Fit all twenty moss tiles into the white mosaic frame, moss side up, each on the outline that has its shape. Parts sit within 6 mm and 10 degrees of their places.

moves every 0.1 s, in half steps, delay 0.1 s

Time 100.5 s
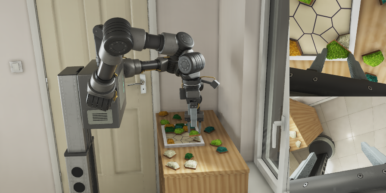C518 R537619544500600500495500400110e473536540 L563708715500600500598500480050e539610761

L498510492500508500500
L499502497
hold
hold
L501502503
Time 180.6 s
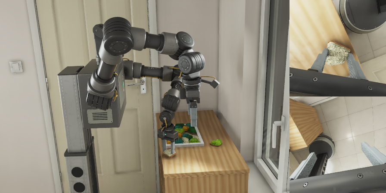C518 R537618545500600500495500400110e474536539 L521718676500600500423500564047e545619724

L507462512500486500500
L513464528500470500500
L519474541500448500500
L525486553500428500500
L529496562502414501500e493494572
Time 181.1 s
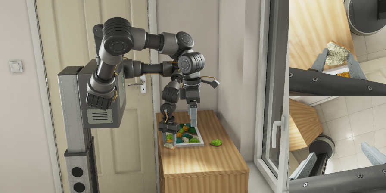C518 R537618545500600500495500400110e474536539 L524708681500600500410500545047e545611731

L534500565500408500500e489492574
L536500565500408500500
L537500567500406500500
L538502573501406498500
L534504575501408498500
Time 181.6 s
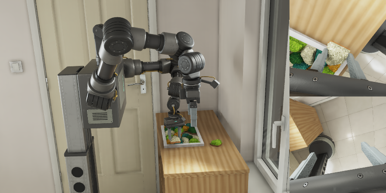C518 R537618545500600500495500400110e474536539 L533707698500600500407500463047e542610751

L536500576500406500500
L536498572500406500500
L539498569500406500500e470496560
L539498569500406500500e471494551
L537498567500408500500
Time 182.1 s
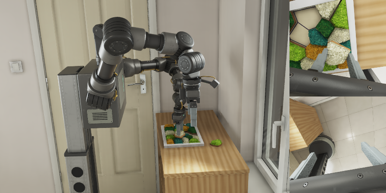C518 R537618545500600500495500400110e474536539 L542708716500600500461500408047e534611771

L537500567501408498500
L537502567501406498500
L538500563500410500500
L535500556500422500500
L528506545500438500500
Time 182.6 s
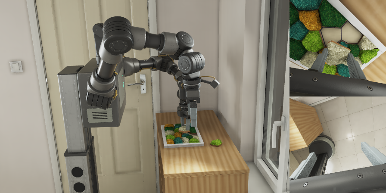C518 R537618545500600500495500400110e474535539 L552707734500600500544500410047e526611783

L515518532501460498500
L508520520501478498500
L504512508
L500502500500498500500
Le505492496
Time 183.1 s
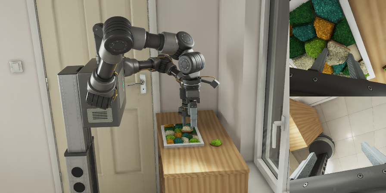C518 R537618545500600500495500400110e474535539 L557711743500600500577500437047e524614785

hold
L500500500
hold
L497504501
L494506498
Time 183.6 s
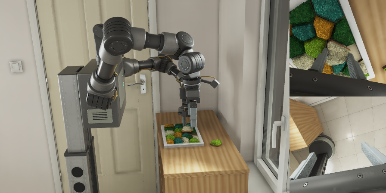C518 R537618545500600500495500400110e474535539 L557711743500600500577500437047e524613785

L494512498
L493516500
L496518499
L497514501
L500510500
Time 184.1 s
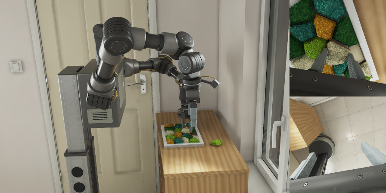C518 R537618545500600500495500400110e474535539 L556714743500600500577500437047e524615785

L500508500
hold
hold
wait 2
L500500500
L500496500
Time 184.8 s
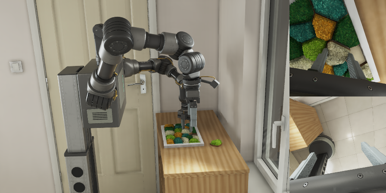C518 R537618545500600500495500400110e474535539 L556716743500600500577500437047e524616785

L503494499500502500500
L504496498
L504500498500502500500
L501504498
L500506500
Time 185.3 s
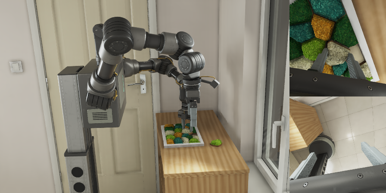C518 R537618545500600500495500400110e474535539 L557715742500600500576500436047e525616784

L499506502
L500504500
hold
hold
hold
L498504503
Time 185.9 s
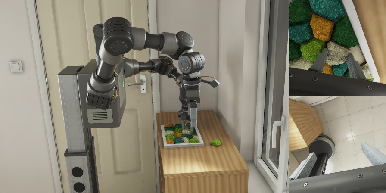C518 R537618545500600500495500400110e474535539 L557716742500600500576500436047e525617784

L497508508
L497510505
L497508501
hold
hold
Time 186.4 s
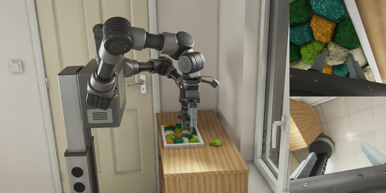C518 R537618545500600500495500400110e474535539 L556718743500600500576500436047e524618785

L500500500500500500514
L500500500499500502504
hold
L498494503
L499482502
L500474500
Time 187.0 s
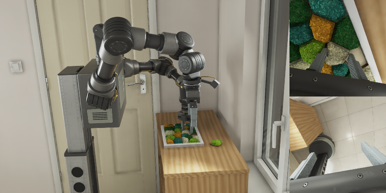C518 R537618545500600500495500400110e474535539 L556718743500600500576500436051e524617785

L500470500
L509462494500490500500
L518460483500476500500
L534472467500456500500
L551488452500436500500
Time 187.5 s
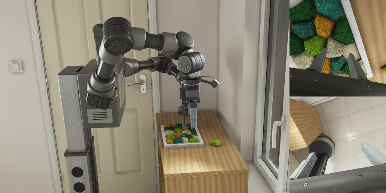C518 R537618545500600500495500400110e474535539 L557710742500600499580500440051e525613785

L562500438502416501500e547508428
L569502428502406501500
L570500426500402500500e551506409
L570498426500400500500e544494404
L571494429501402498500e541492398
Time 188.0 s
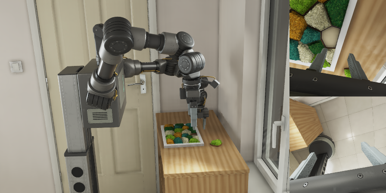C518 R537618545500600500495500400110e474536539 L572708727499600500600501505051e536615766

L571494429501402498500e534502393
L562500438501412498500e522506402
L553502449501424498500e513508411
L540504464499444497500
L526506479498466499500
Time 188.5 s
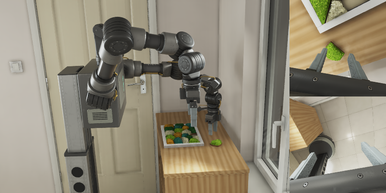C518 R537618545500600500495500400110e474535539 L591707708500600500555500583051e544615739

L513504492500486500500
L504502498500496500500
hold
hold
L498510499500500500517
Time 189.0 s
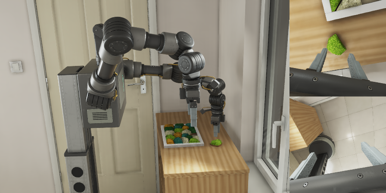C518 R537618545500600500495500400110e474535539 L595708705500600500541500591051e545617732

L498520499
L498528499
L500532500
L498536499
L499536497
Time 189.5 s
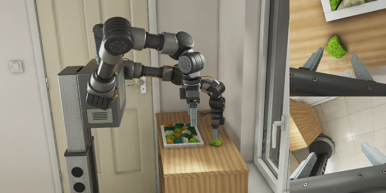C518 R537618545500600500495500400110e474535539 L595714705500600500541500591068e544621730

L499528497
L499518502
hold
hold
L500500500
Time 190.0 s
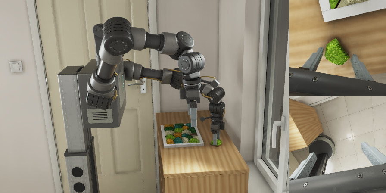C518 R537618545500600500495500400110e474535539 L594720705500600500541500591068e544625727

hold
L500500500500500500472
hold
hold
hold
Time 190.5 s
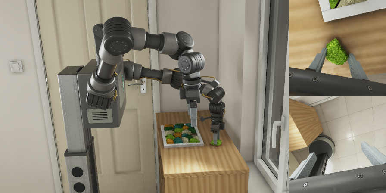C518 R537618545500600500495500400110e474535539 L595720705500600500541500591052e544625727

L500498500
L500492500
L500482500
L500474500
L497468501500502500500
L492462504500510500500
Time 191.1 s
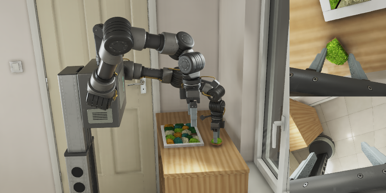C518 R537618545500600500495500400110e474535539 L595717705500600500541500591052e544623729

L489460509500520500500
L481466521500540500500
L470480528500558500500e498464558
L462490535500572500500
L456496541499582502500
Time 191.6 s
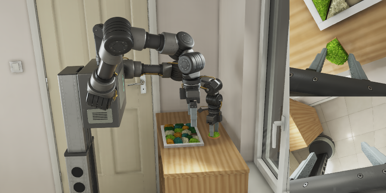C518 R537618545500600500495500400110e474535539 L591708708501600500565499576052e544615740

L454500544499588502500
L457498544500588500500
L458498542500588500500
L459496540502588501500e488470544
L458498542502588501500e486468543
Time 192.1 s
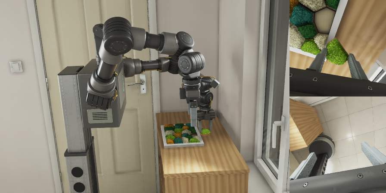C518 R537618545500600500495500400110e474535539 L580707719501600500599499515052e540608757

L458498542499586502500e481472543
L461500537499578502500
L466502530500568500500
L477510521500548500500
L484522513500530500500e491524521
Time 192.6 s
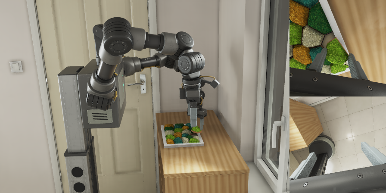C518 R537618545500600500495500400110e473536539 L569707730500600500578500437052e536602767

L491518506500514500500
hold
hold
hold
L496506502
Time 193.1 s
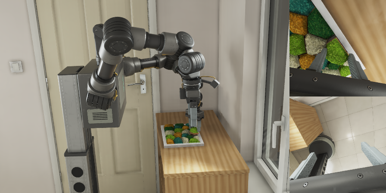C518 R537618545500600500495500400110e474535539 L566710731500600500568500427052e535605770

L495514504
L498520503
L499520502
L497516501
L497512501
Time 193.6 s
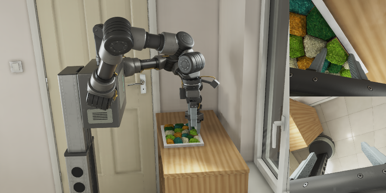C518 R537618545500600500495500400110e474536539 L566714732500600500568500427052e535608770

L500510500
L500508500
hold
hold
hold
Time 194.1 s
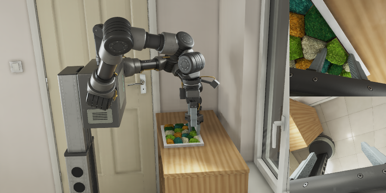C518 R537618545500600500495500400110e474535539 L566717732500600500568500427052e535609770

hold
L500504500
L500508500
L501508498
L501510498
hold
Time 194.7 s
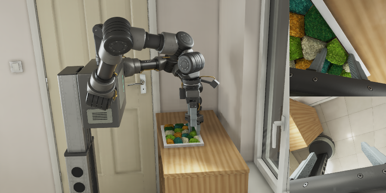C518 R537618545500600500495500400110e474535539 L566717732500600501568501427052e535610769

L500510500
hold
hold
L502498501
L502486501
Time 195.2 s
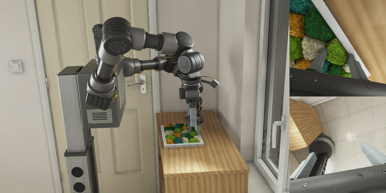C518 R537618545500600500495500400110e474536539 L566717732500600501568501427052e535610769

L502486501
L501492498500502500500
L499500497
L501504498
L500508500
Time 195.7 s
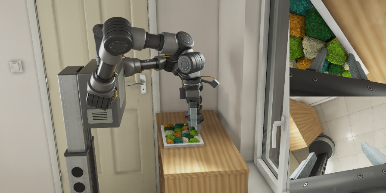C518 R537618545500600500495500400110e474535539 L566715732500600500567500426052e535609770

L500506500
L500506500
hold
hold
L499498502
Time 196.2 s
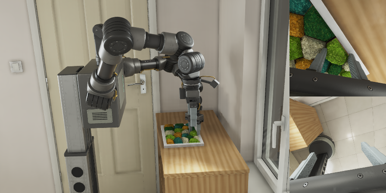C518 R537618545500600500495500400110e474535539 L566716732500600500568500426052e535609769

L501494503
L501492503
L501496503
L499502502
L500506500
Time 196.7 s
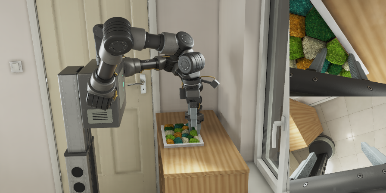C518 R537618545500600500495500400110e474535539 L566715732500600500567500426052e535609770

L501506498
L503506499
hold
hold
hold
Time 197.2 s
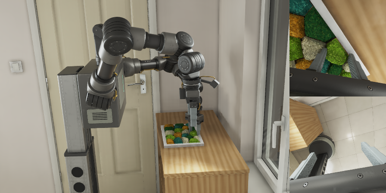C518 R537618545500600500495500400110e474535539 L566716732500600500568500426052e535610769

L500506500
L500510500
L501510498500502500500
L499508497
hold
L500502500
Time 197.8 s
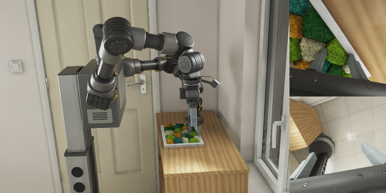C518 R537618545500600500495500400110e474535539 L566718732500600500567500426052e535611769

hold
hold
L500502500500500500514
L500502500500500500504
L500496500
L501486503
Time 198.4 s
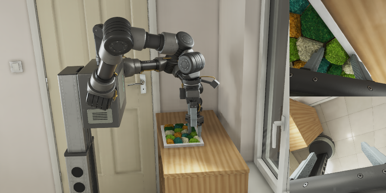C518 R537618545500600500495500400110e474536539 L566719732500600500567500426065e535611769

L499474502
L497462501
L497454501500504500500
L498450496500512500500e497462505
L494454494500524500500e498462499
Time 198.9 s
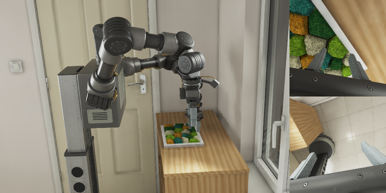C518 R537618545500600500495500400110e474535539 L566709732500600500565500424056e534606771

L490458486500538500500e499462497
L483460479500552500500e501462491
L478456469500564500500
L473460465500566500500
L473468465500560500500
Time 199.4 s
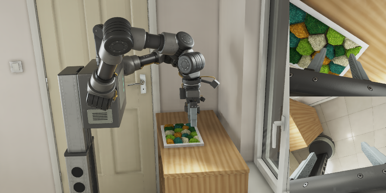C518 R537618545500600500495500400110e474536539 L562698726500600500526500404056e534595770

L477480473500546500500
L485490483501530503500
L493496493501516503500
L498498496500506500500
hold
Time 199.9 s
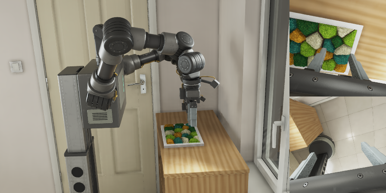C518 R537618545500600500495500400110e474536539 L557694721500600500495500400056e535591767

hold
hold
L500504512500500500460
L498514528500500500460
L491532549500500500460e482538546
L487550568500500500461e474552557
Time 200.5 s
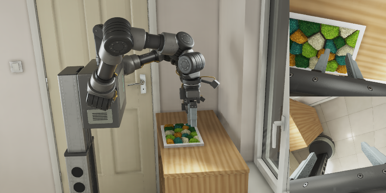C518 R537618544500600500495500400110e474536539 L557696725500600500495500400032e534592769

L485564574e467564565
L485566569e469558551
L488552552e476540537
L494534532
L497514515
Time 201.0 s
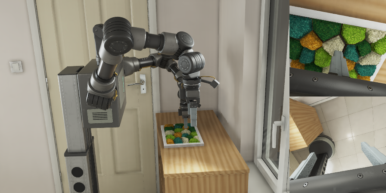C518 R537618545500600500495500400110e474536539 L553711741500600500495500400000e527605783

L499504504
hold
hold
L500506500
L500514500
L500514500
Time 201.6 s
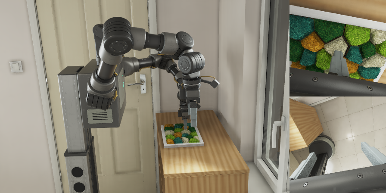C518 R537618545500600500495500400110e474536539 L553712743500600500495500400000e526607784

L500512500
L499508502
L499506502
hold
L500502500
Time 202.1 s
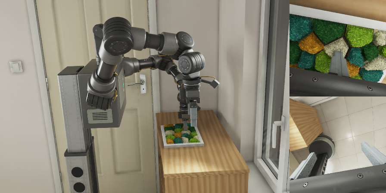C518 R537618545500600500495500400110e474536539 L553715743500600500495500400000e526609783

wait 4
L501502498
L502502497
L503502495
L503502495
L503502495
L502500497
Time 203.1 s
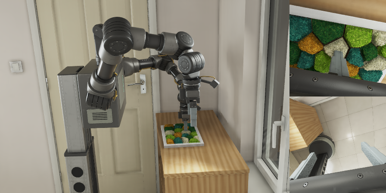C518 R537618545500600500495500400110e474536539 L554715742500600500495500400000e526609783

L501492498
L500480500
L499464502
L500454500
L498456499
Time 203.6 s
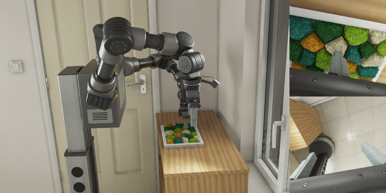C518 R537618545500600500495500400110e474536539 L554710742500600500495500400000e526607784

L497466498
L498480499
hold
hold
hold
L501494503500502500540
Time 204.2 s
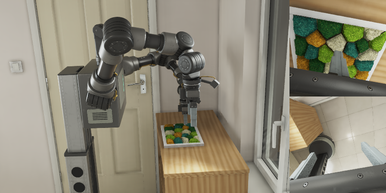C518 R537618545500600500495500400110e474536539 L554704742500600500495500400000e525602785

L501484506500506500540
L503470509500510500540
L506460516500516500540e490468508
L507452522500520500540
L508448524500522500539
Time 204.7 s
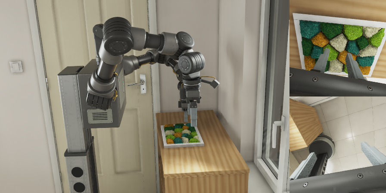C518 R537618545500600500495500400110e474536539 L555697744500600500485500401048e523598786

L511456524499520502500
L509468523499518502500
L508480517500512500500
L505490511500508500500
hold
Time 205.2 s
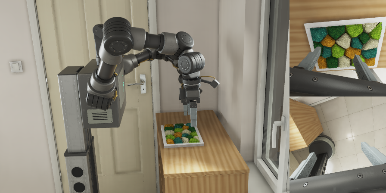C518 R537618545500600500495500400110e474536539 L557688750500600499470500404080e519592790

hold
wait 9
L500498500
hold
hold
hold
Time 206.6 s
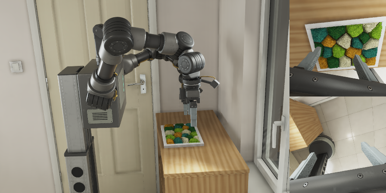C518 R537618545500600500495500400110e474536539 L557688750500600499469499405080e519592790

done
